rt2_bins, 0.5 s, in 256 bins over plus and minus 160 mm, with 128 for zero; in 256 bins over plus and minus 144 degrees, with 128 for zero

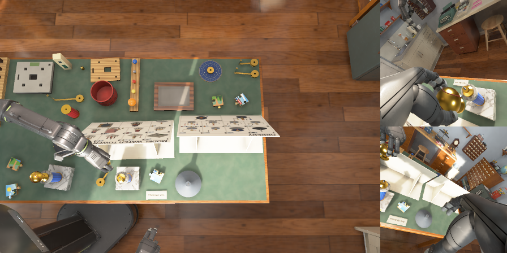R 400 -326 1197, 0 0 -100, 93 36 0, 72, tips 13 -4 105, 20 81 106, 6 82 105, -8 34 55, -18 33 50. L 456 3 1100, 0 0 -100, -6 100 1, 41, tips 13 -13 104, 20 -67 105, 5 -67 105, -8 -36 47, -18 -35 43. Base. Camera 651 -281 2115, 14 14 -98, 70 -71 0

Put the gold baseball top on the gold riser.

0 128 128 128 128 128 128 27 128 128 128 128 128 128 128 128 128 128 128 128 128 128 128 118 88 98 128 128 118 171 129 128 128 128 128 128 128 128 128 128 128 128 128 128 128 128 128 128
